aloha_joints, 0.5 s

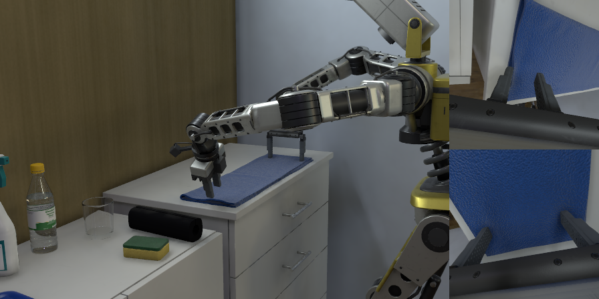R joints 102 32 -125 81 -74 64 132, 514 -207 869, 0 0 -100, 100 0 0, 110. L joints 87 64 -101 78 119 -65 6, 498 339 897, 12 -46 -88, 0 -89 46, 35. Torso joints 402. Camera -260 1643 1331, 47 -86 -21, -88 -48 -2
[1.527, 1.124, -1.764, 1.366, 2.081, -1.133, 0.106, 0.32, 1.783, 0.564, -2.188, 1.416, -1.289, 1.111, 2.304, 1.00, 0.402]

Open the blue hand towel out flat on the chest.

[1.588, 1.138, -1.744, 1.446, 1.971, -1.211, -0.023, 0.32, 1.781, 0.564, -2.189, 1.417, -1.290, 1.111, 2.302, 1.00, 0.402]
